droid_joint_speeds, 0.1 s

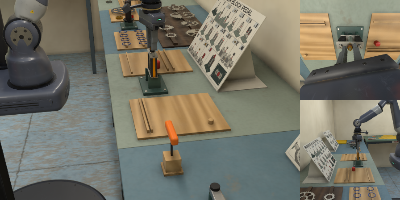R joints -2 28 92 0 60 165, 482 16 1011, 0 0 -100, -29 96 0, 20. Torso joints 540. Base. Camera 295 -1205 1456, 13 87 -47, 99 -15 -2

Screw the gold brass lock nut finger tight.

[0.01, 0.00, -0.02, 0.00, 0.02, -1.17, 0.81, 0.000, 0.000, 0.000, 0.00]
